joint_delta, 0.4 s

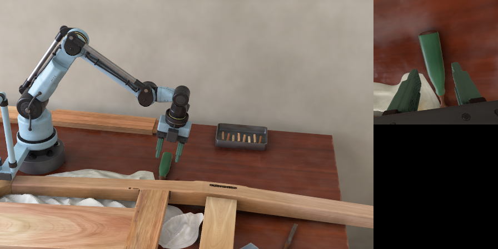R joints -1 35 126 0 100 91, 409 10 857, -18 0 -98, 98 0 -18, 50. Camera 628 -1559 1947, -9 85 -53, 99 12 2

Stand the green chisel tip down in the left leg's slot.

R499531564500500501501
